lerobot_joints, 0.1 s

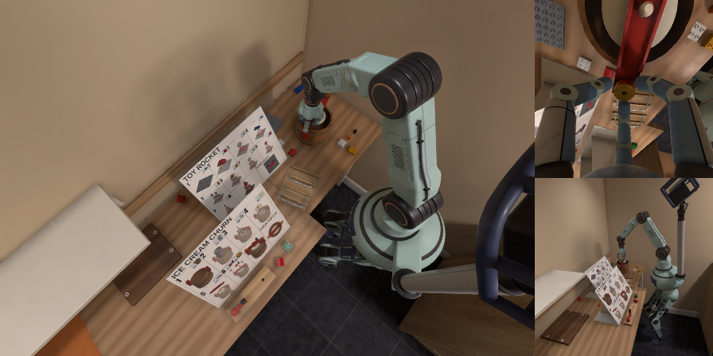R joints 43 21 110 8 43 165, 324 -312 966, 0 0 -100, -84 55 0, 34, tips 0 -25 147, 22 12 147, -21 13 146. Torso joints 280. Base. Camera 306 299 1861, 13 -35 -93, -97 -24 -4
{"j1.pos": 43.1, "j2.pos": 21.2, "j3.pos": 110.0, "j4.pos": 7.5, "j5.pos": 43.4, "j6.pos": 165.1, "grip.pos": 24, "thumb_x.pos": 0.0, "thumb_y.pos": -25.3, "thumb_z.pos": 146.6, "index_x.pos": 22.0, "index_y.pos": 11.9, "index_z.pos": 147.0, "middle_x.pos": -21.1, "middle_y.pos": 12.7, "middle_z.pos": 146.5, "t1.pos": 280.0, "forward.pos": 0.0, "left.pos": 0.0, "turn_left.pos": 0.0}

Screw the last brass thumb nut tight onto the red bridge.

{"j1.pos": 43.1, "j2.pos": 21.2, "j3.pos": 110.0, "j4.pos": 7.5, "j5.pos": 43.4, "j6.pos": 164.8, "grip.pos": 25, "thumb_x.pos": 0.0, "thumb_y.pos": -25.8, "thumb_z.pos": 146.6, "index_x.pos": 23.5, "index_y.pos": 13.4, "index_z.pos": 146.6, "middle_x.pos": -21.8, "middle_y.pos": 13.2, "middle_z.pos": 146.5, "t1.pos": 280.0, "forward.pos": 0.0, "left.pos": 0.0, "turn_left.pos": 0.0}
